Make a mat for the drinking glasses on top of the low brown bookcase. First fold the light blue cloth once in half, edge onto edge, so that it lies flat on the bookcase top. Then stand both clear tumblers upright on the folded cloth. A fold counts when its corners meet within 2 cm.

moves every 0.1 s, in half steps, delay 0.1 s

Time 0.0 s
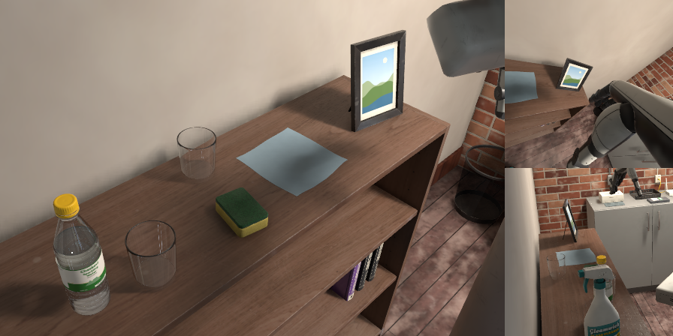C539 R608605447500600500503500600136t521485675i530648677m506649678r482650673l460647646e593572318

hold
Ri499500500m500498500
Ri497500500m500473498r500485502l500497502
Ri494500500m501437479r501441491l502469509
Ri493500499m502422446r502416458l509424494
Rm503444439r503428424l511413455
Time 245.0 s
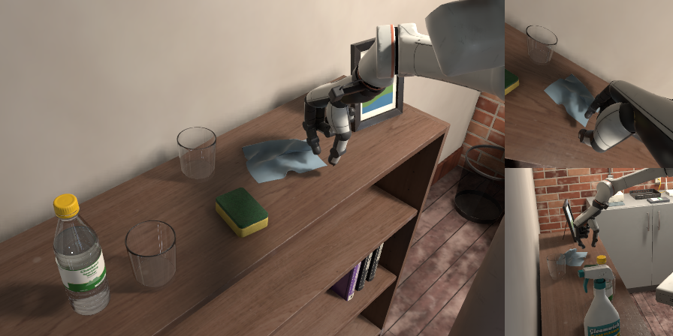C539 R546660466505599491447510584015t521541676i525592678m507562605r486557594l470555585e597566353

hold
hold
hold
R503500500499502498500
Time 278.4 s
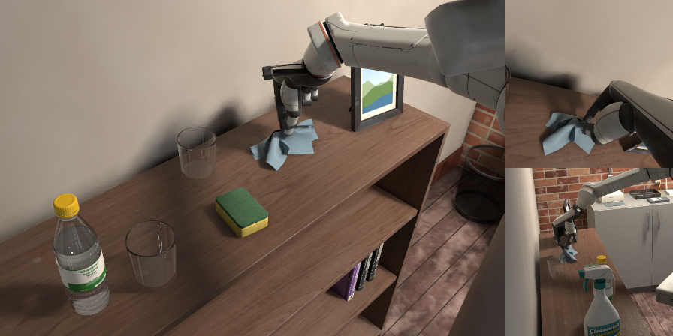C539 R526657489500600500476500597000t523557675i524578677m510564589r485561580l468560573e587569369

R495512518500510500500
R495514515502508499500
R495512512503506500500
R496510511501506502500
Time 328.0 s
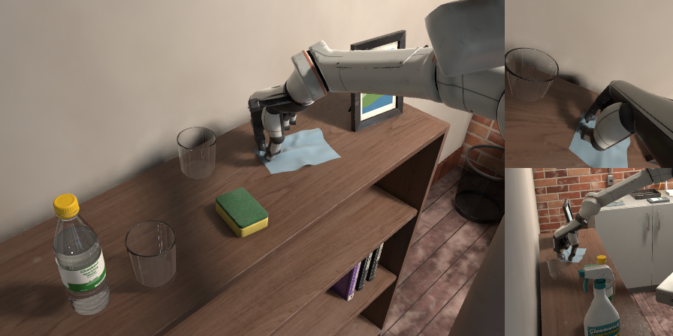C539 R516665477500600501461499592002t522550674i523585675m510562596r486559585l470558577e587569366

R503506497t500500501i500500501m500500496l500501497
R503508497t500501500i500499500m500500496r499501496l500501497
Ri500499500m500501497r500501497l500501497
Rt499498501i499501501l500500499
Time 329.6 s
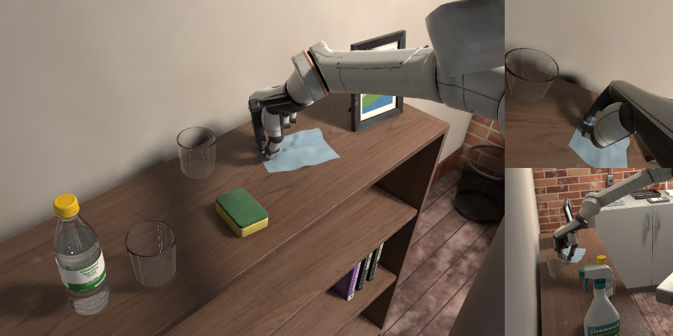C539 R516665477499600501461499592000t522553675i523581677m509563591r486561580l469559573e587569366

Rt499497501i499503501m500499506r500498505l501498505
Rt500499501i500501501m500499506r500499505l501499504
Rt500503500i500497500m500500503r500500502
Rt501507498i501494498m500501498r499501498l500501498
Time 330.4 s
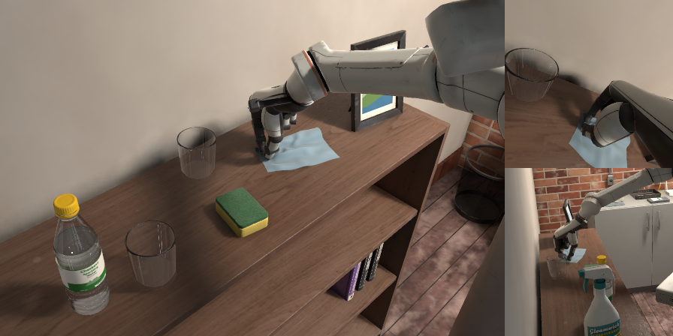C539 R516665477499600501461499592000t522555675i523579677m509562594r486559583l469558575e587569366

Rt501510497i501491497
Rt501514495i502487495m500501498r500501499l501500499
Rt501515495i502486495r500501498
Rm500501497l500501498
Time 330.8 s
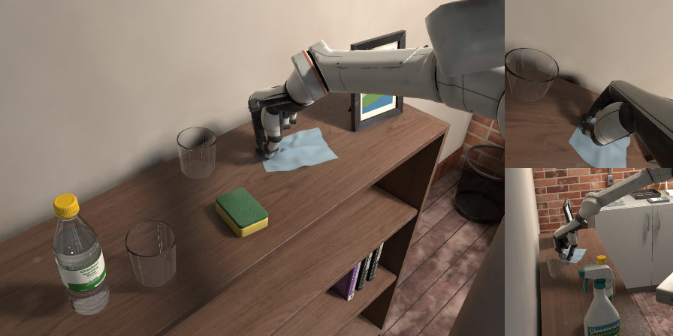C539 R516665477500600501461499592000t522557675i523577676m510564592r486560582l469558574e587569366

Ri502487495r500501498
Rt501514495i502486495
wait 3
R503500497
hold
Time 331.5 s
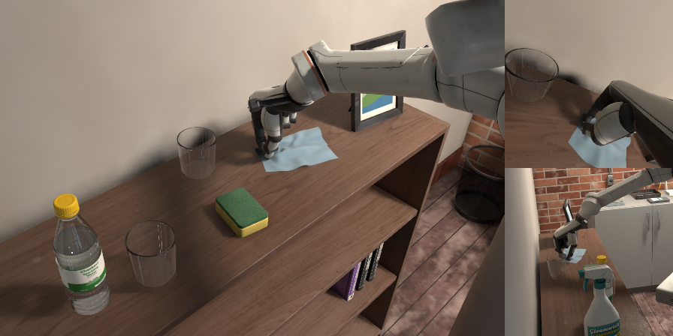C539 R516665477500600501461499592000t522557675i523577676m510564590r486561580l468560573e587569366

R502496499
R501490502t501515495
R501486504
R501486504
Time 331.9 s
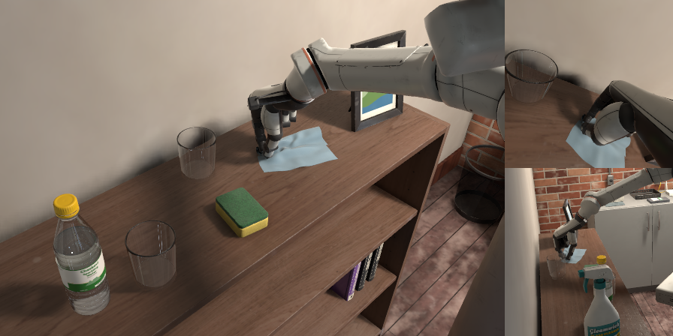C539 R515664478500600500461500592000t522557675i523577676m510564590r486561580l468560573e587569366

R501492502
Ri502485495
hold
R502498499
Rt501517494
Ri503485494
hold
R500498500
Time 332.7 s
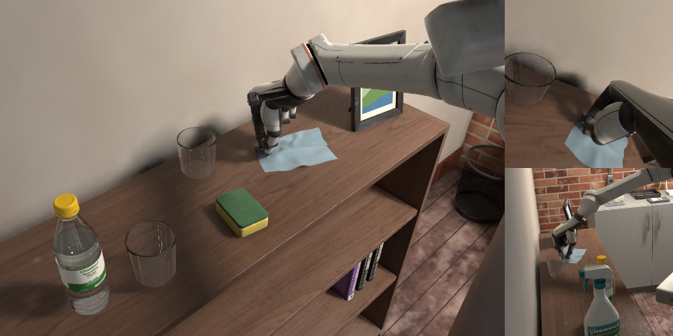C539 R515663478500600500461500592000t522557675i523577677m510564589r486561580l468560573e587569366

R495494504501498502500
R491490508503498500500
R488488513503502500500
R486490517504504502500
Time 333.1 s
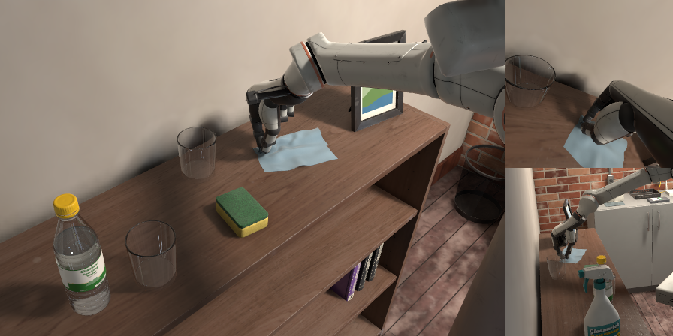C539 R514662479500600501460499592000t522557675i524576677m510564589r486561580l468560573e586569367

R487492522504506502500
R489494523504506502500
R490498519503506503500
R493500514504506502500
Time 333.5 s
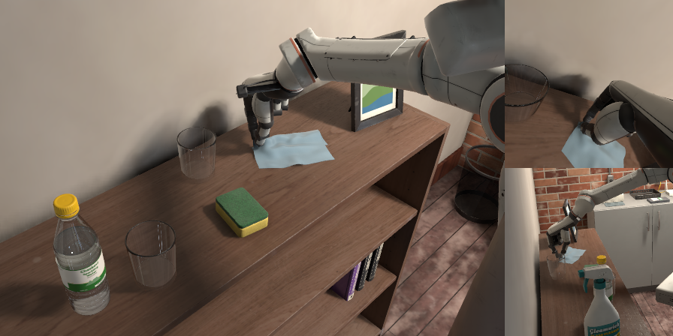C539 R510661485499600504464496593000t522557675i524577677m510564589r486561580l468560573e583571371

R498500507
hold
hold
hold
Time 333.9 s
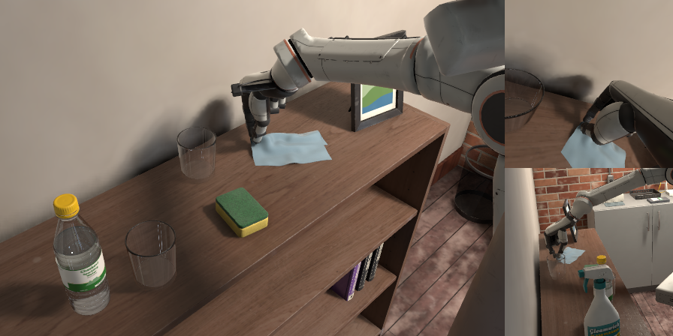C539 R510661487499600505466495594000t522557675i524577677m510564589r486561580l468560573e583571372

hold
R502498499
R500496503501502502500
R498492507503504503500
R495492510504506502500
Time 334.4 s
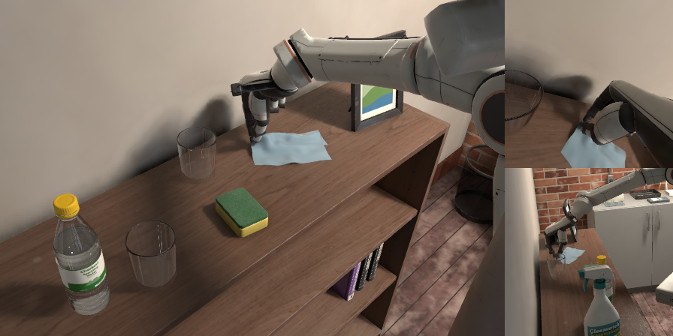C539 R509660488498600506467493594000t522557675i524577677m510564589r486561580l468560573e583571372

R492496512504508502500
R494500511504506502500
R498500510504504502500
R500498506504502502500
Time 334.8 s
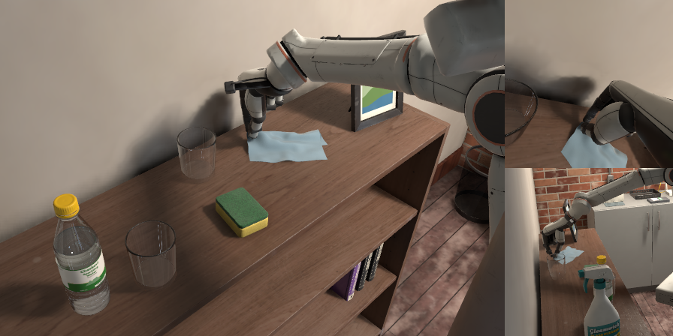C539 R507660491497600509472491596000t522557675i524577677m510564589r486561580l468560573e581572373

hold
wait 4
R503498497
hold
hold
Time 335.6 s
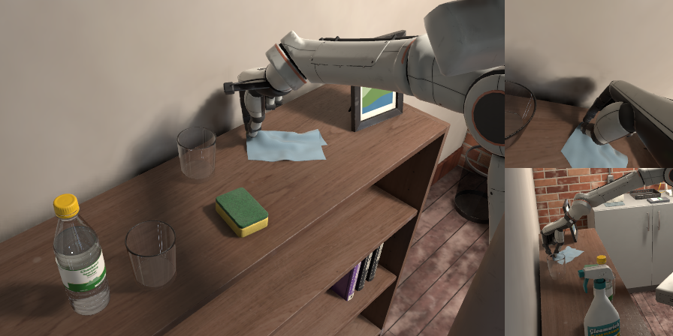C539 R507660491497599510472489595000t522557675i524577677m510564589r486561580l468560573e581572373

hold
R501500502498506501500
R501502507497512505500
R498504513497516508500
R498506515494522511500
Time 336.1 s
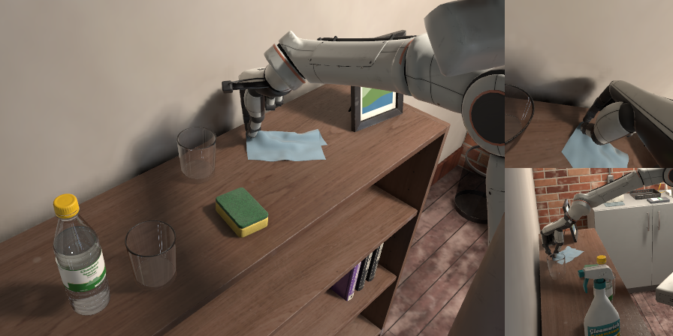C539 R507661492495599509477490597000t522557675i524577677m510564589r486561580l468560573e581572374

R498508515492522512500
R500510516494518511500
R501508513492512507500
R499506508493508504500
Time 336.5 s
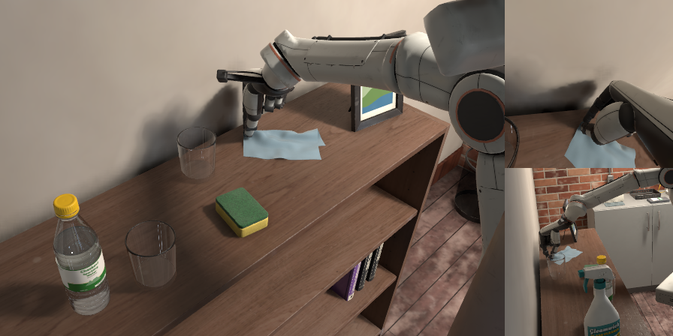C539 R506663496487599504494495600000t522557675i524577677m510564589r486561580l468560573e578574379

R500500503496504501500
hold
R500498497500500500500
hold
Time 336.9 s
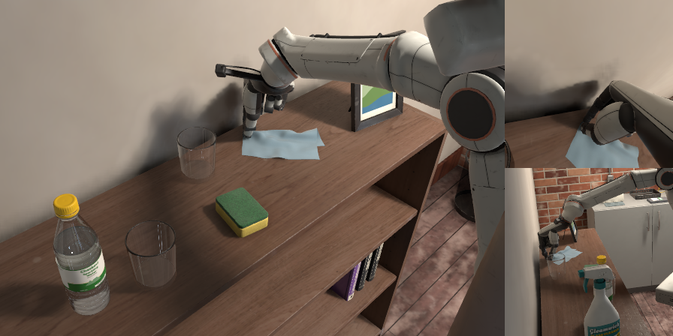C539 R506664497486599501496498600000t522557675i524576677m510564589r486561580l468560573e577575380

hold
R503496497
hold
Rt501516494
Rt501508497i501493497m500498504r500499502l501498503
Rt500496500i499503500m500495508r500497509l501498504
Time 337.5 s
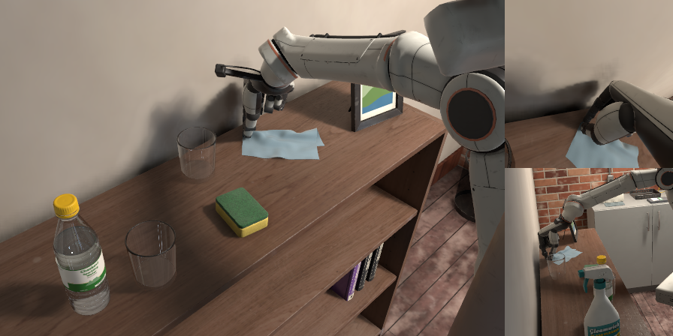C539 R506664497486599501496498600000t522557675i524576677m510564590r486561580l468559573e577575380

Rt499490501i498509501m499498513r500497512l501497510
Rt499489502i498510502m499500510
Rt499492501m499501507r500499506
Rt500497500i499502500l500500502
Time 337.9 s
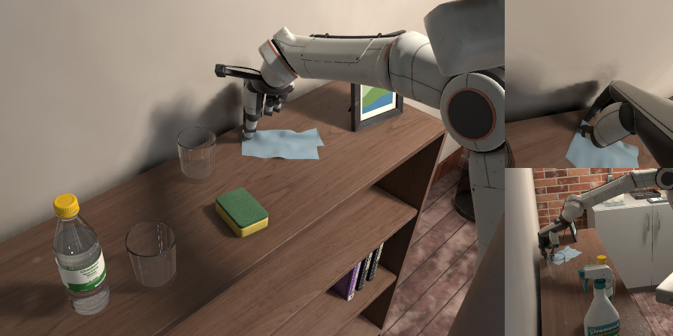C539 R506664497487599501496498600005t521548677i522586678m509561603r486558592l469556582e577575380

Rm500501502l501500502
hold
R502496499
R503490497
R503476495
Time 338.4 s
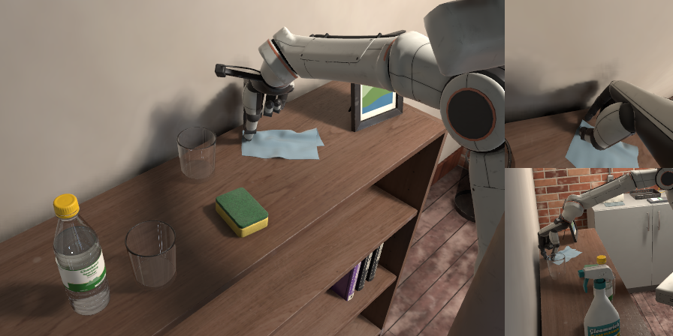C539 R506664497487599501496498600006t521546676i522586678m509562605r486557594l470556585e577575380

R505462493
R512454489
R524452485
R544452477
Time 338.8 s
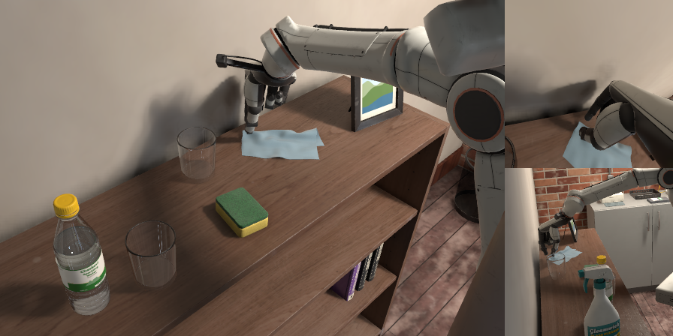C539 R507657495486599501496498600007t521546676i522586678m509562605r486557594l470556585e579574378

R559460470497498500500
R570468465496496495500
R573480462493494492500
R574492460491492489500
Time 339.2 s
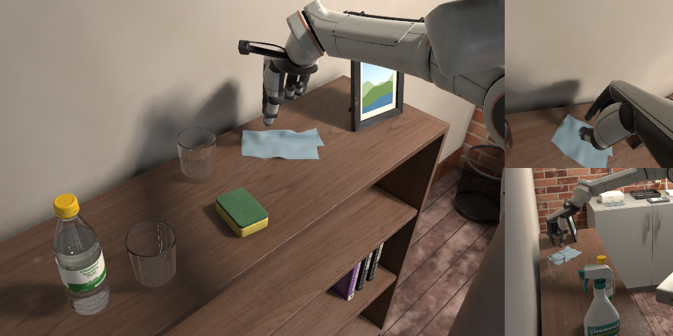C539 R520648488488599500494499600007t521546676i522586678m509562605r486557594l470556585e588569366

R575500458489492488500
R579502457490492485500
R574502460491490487500
R557502468491492489500
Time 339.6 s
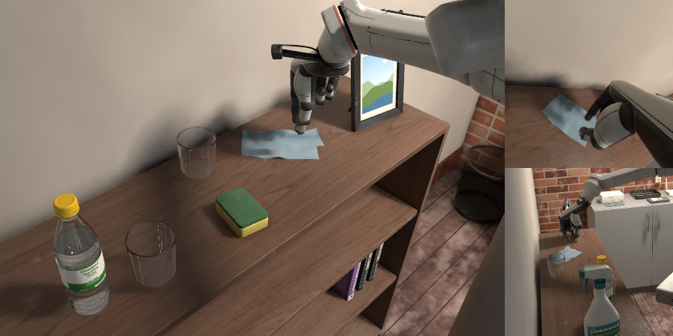C539 R537648479497600493488506599007t521546676i522586678m509562605r486557594l470556585e594567358

R540502479493496492500
R521500490496498495500
hold
hold
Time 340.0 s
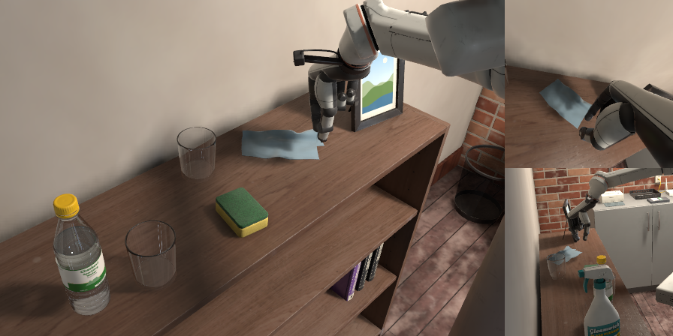C539 R544648475501600490486510598007t521546676i522586678m509562605r486557594l470556585e595567356

R502500499
R497500497t500498500i500502500
R486506496
R473512497
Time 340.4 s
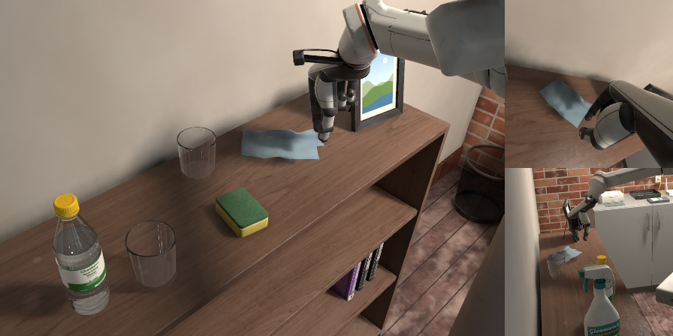C539 R543649475501599489486511598008t521545676i522587678m509562605r486557594l470556585e595567357

R461522495
R458530494
R471540494500498500500
R488542495
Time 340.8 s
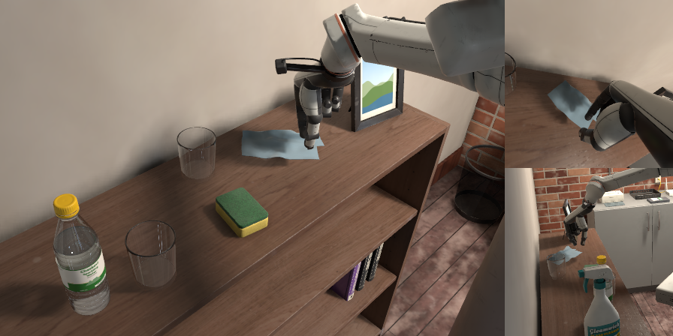C539 R535655474502599489486511598009t521544676i522588678m509562605r486557594l470556585e592567360

R495538497
R499528498
R502512499
hold
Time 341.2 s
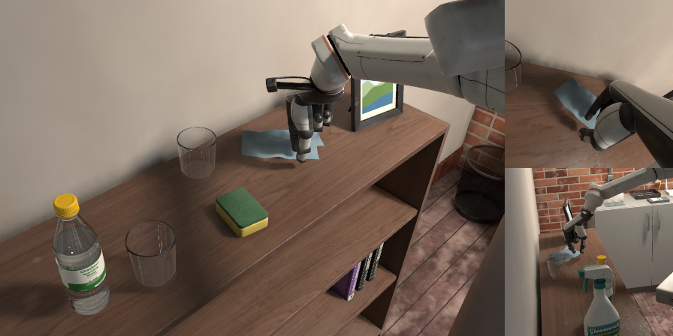C539 R533662474502599489485511598009t521544676i522588678m509562605r486557594l470556585e591568362

hold
hold
R503500500500502500500
R503504500
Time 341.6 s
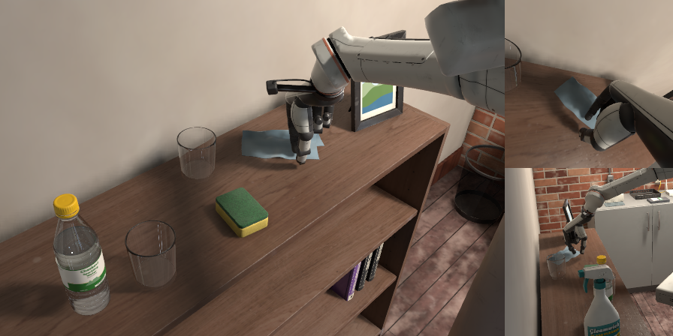C539 R533662474502599489485511598009t521544676i522588678m509562605r486557594l470556585e591567362

R503506497
R503506497
R502506499
R502506499
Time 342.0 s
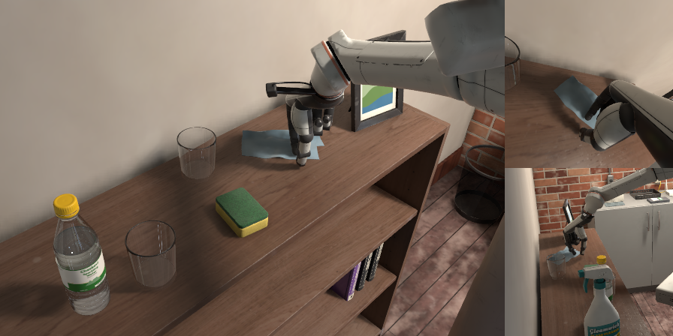C539 R533664474502599489486511598009t521544676i522588678m509562605r486557594l470556585e591568362

R502506499
R503498497
Ri499502501
R502498499
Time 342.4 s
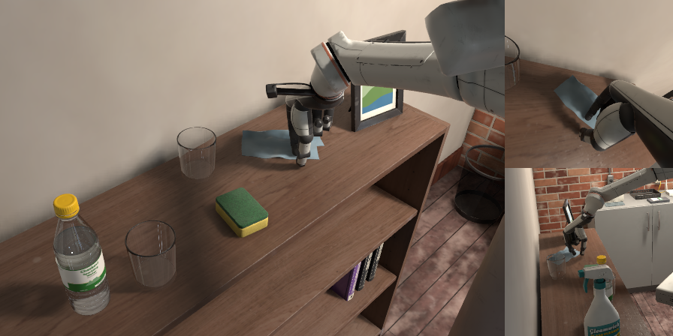C539 R533664474502599489486511598009t521545676i522587678m509562605r486557594l470556585e591568362

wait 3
R502500499
hold
R502502499503500500500
R504502502i500502500
R507502505500500500500
